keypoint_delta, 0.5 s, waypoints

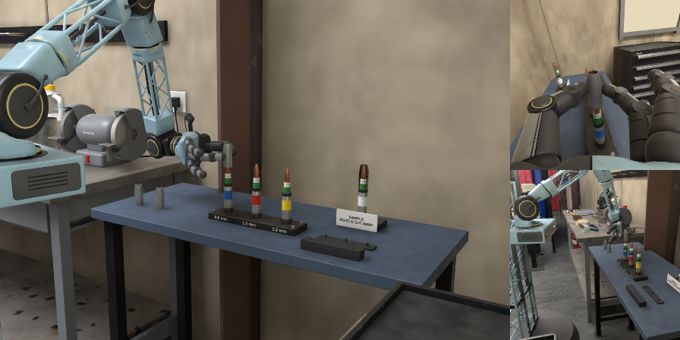R -84 263 1479, 73 0 -68, -67 15 -72, 19, tips 0 -23 175, 30 94 176, 0 20 178, -30 94 176. Camera 449, 0 20 98, 100 0 0

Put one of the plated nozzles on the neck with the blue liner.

R500512500490503490510498511t500517493i500501500m500473489r500500500
